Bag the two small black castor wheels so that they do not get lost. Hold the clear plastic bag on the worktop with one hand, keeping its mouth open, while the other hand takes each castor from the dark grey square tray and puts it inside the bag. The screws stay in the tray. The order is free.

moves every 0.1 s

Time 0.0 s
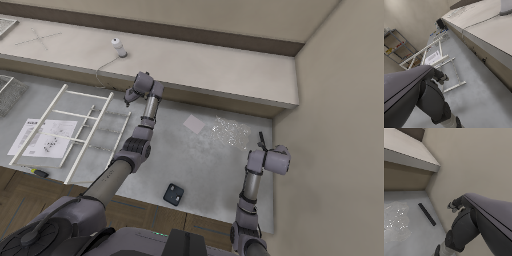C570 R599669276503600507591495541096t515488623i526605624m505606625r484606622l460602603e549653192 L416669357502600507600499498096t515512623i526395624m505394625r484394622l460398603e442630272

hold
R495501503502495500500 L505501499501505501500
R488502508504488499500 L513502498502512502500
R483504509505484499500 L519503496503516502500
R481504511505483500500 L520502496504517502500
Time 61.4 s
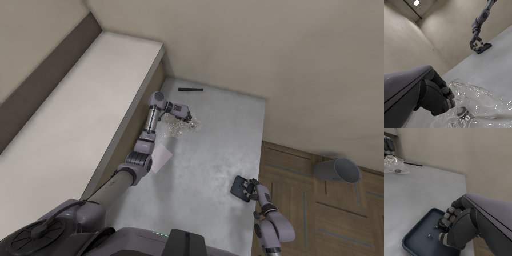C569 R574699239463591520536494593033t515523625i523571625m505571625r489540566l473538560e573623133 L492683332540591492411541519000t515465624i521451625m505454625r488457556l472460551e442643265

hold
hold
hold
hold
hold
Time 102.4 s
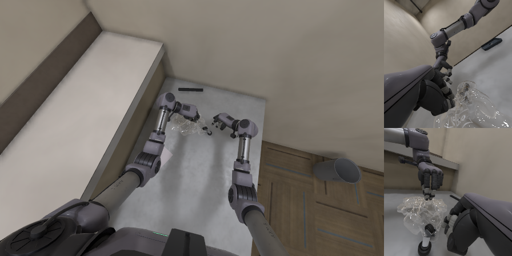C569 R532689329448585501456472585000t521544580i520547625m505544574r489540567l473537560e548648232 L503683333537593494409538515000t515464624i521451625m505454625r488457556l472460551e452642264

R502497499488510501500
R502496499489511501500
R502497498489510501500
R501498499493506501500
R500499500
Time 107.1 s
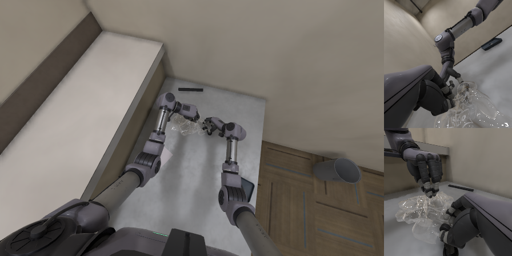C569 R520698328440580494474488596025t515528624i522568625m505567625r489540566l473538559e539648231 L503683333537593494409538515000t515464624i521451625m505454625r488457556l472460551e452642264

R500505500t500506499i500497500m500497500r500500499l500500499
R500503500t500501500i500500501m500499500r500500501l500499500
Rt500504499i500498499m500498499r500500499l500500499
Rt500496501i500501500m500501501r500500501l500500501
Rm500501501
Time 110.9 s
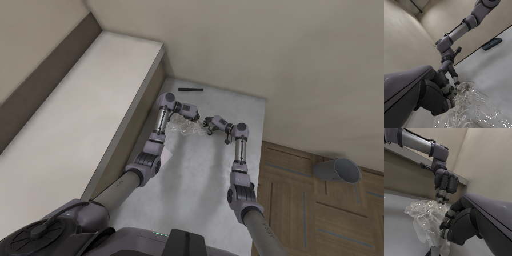C569 R521693329440578516445445563014t515531625i522560626m505561626r488543556l472540551e548648232 L503683333537593494409538515000t515464624i521451625m505454625r488457556l472460551e452642264

R501499501514491499500
R500499501514491499500
R500499501515491500500
R501500500514490500500
R501499500511492499500
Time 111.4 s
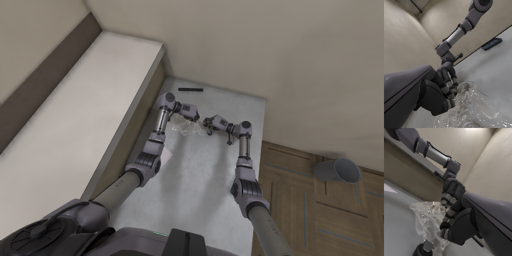C569 R521693330437573527436432535014t515531625i522560626m505561626r488543556l472540551e554645238 L503683333537593494409538515000t515464624i521451625m505454625r488457556l472460551e452642264

R500499501506496500500
hold
hold
hold
R491500505500499500500 L498500501
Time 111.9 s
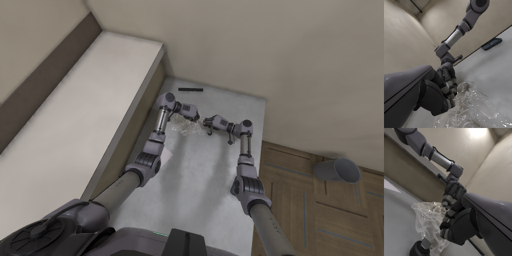C569 R521692330436572528435430529014t515531625i522560626m505561626r488543556l472540551e554644240 L503683333537593494409538515000t515464624i521451625m505454625r488457556l472460551e452642264

R481500509500498500500 L495500502500500499500
R477500511500498500500 L491499504500499498500
R478502510500498501500 L490498505499499497500
R483505507 L492498503499500497500
R489506505 L494499503500500498500
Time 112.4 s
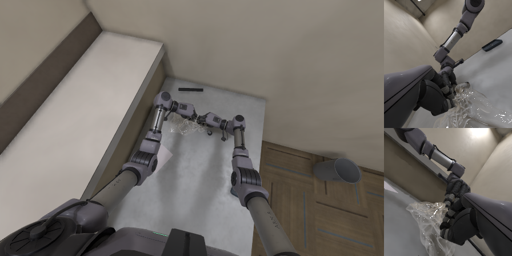C569 R511694335434571526435429527014t515531625i522560626m505561626r488543556l472540551e550638249 L500682334541591494410541514000t515464624i521451625m505454625r488457556l472460551e448642265

R493509503 L496500502
R495510502
R498508501
R499505500
R500503499
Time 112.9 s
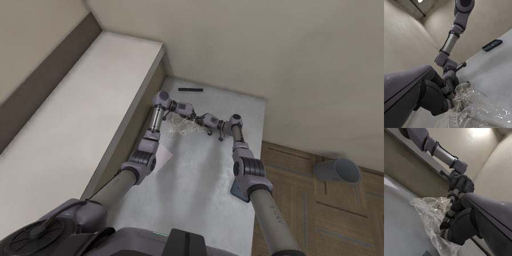C569 R508698336435571526435429527014t515531625i522560626m505561626r488543556l472540551e552630258 L499682335541591494410542514000t515464624i521451625m505454625r488457556l472460551e447642266

hold
hold
hold
hold
hold
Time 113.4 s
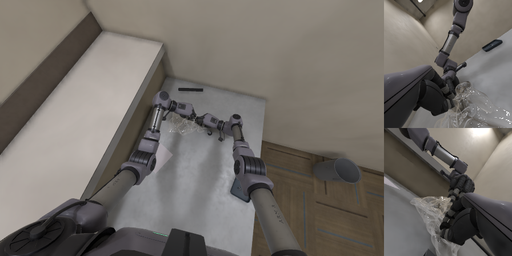C569 R508698335435571526434430527014t515531625i522560626m505561626r488543556l472540551e552629259 L499682335541591494410542514000t515464624i521451625m505454625r488457556l472460551e447642266

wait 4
Rt502517494i499492497m500491496l500500501
R500498500t501506497i500501499m500500498r500498504l500499504
R500497500t500493499i501511499m500510499r500497507l500499504
R501497499t500488500i501514500m500512500r500499506l501498506
R502496499t500486500i501512500m500511500r500499506l500499506
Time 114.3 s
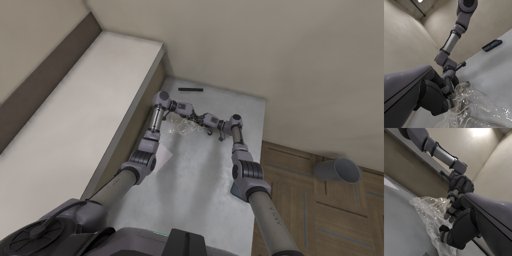C569 R508697335435571526434430527028t515526624i522569625m505569625r489540562l473538555e551633255 L499682335541591494410542514000t515464624i521451625m505454625r488457556l472460551e447642266

R504494499t500493500i501505500m500505500l500499504 L500500501
R507493498t500498500
R513493496500499499500
R523491492499496496500
R529490488499492493500
